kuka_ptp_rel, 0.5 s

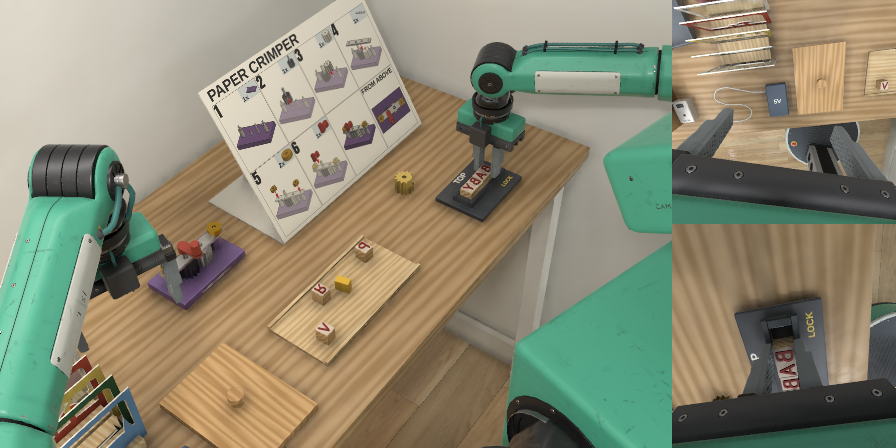R joints 82 46 -91 82 85 -83 110, 670 -317 42, 0 0 -100, -96 -29 0, 23. L joints 113 67 -93 106 -76 105 -140, 519 398 296, 0 0 -100, 0 -100 0, 110. Torso joints 581. Camera -141 503 1013, 62 -37 -70, -57 -82 -6

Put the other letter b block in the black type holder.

R: PTP_REL {A1 -0.30, A2 -0.03, A3 -0.01, A4 -0.16, A5 -0.13, A6 0.26, A7 -0.13}
R: GRIP(19.4)
L: PTP_REL {A1 -0.03, A2 -0.08, A3 -0.02, A4 -0.10, A5 -0.01, A6 -0.01, A7 -0.03}
